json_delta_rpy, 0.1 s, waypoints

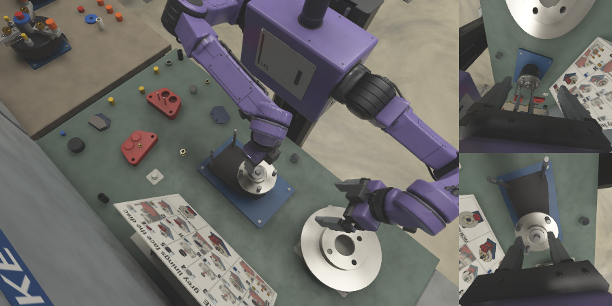R 376 143 178, 1 0 -100, -100 4 -1, 49. L 355 355 254, 8 -46 -88, 98 18 0, 94. Base. Camera 676 293 888, -34 -28 -90, -71 70 5

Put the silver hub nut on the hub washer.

{"right": {"position": {"x": 0.6, "y": -0.6, "z": 1.2}, "rotation": {"roll": -0.1, "pitch": 0.2, "yaw": -0.2}}, "left": {"position": {"x": 0.5, "y": -0.2, "z": -0.9}}}
